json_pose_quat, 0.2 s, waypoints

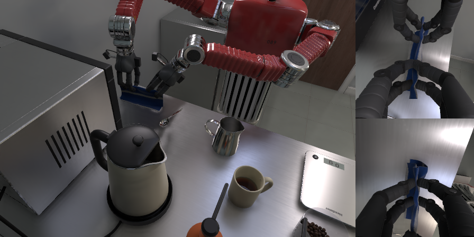R 586 -376 66, -1 0 -100, -98 -19 1, 0, tips 19 -4 146, 18 11 145, -18 8 146, -18 -7 146. L 573 -278 78, 15 -59 -80, -97 -25 0, 0, tips 18 2 146, 18 -7 148, -18 -8 140, -18 7 140. Camera 1174 105 609, -66 -30 -69, -45 89 4
{"right": {"position": [0.586, -0.376, 0.066], "rotation": [0.002, 0.773, -0.635, -0.003], "gripper": 0.000, "thumb": [0.019, -0.004, 0.146], "index": [0.018, 0.011, 0.145], "middle": [-0.018, 0.008, 0.146], "ring": [-0.018, -0.007, 0.146]}, "left": {"position": [0.573, -0.278, 0.078], "rotation": [0.197, 0.749, -0.580, 0.251], "gripper": 0.000, "thumb": [0.018, 0.002, 0.146], "index": [0.018, -0.007, 0.148], "middle": [-0.018, -0.008, 0.140], "ring": [-0.018, 0.007, 0.140]}}

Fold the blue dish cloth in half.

{"right": {"position": [0.594, -0.373, 0.070], "rotation": [0.000, 0.761, -0.648, 0.000], "thumb": [0.019, 0.029, 0.121], "index": [0.018, -0.035, 0.110], "middle": [-0.018, -0.036, 0.108], "ring": [-0.018, 0.037, 0.109]}, "left": {"position": [0.585, -0.275, 0.079], "rotation": [0.197, 0.749, -0.580, 0.252], "thumb": [0.018, -0.033, 0.120], "index": [0.018, 0.045, 0.104], "middle": [-0.018, 0.019, 0.123], "ring": [-0.018, -0.020, 0.123]}}
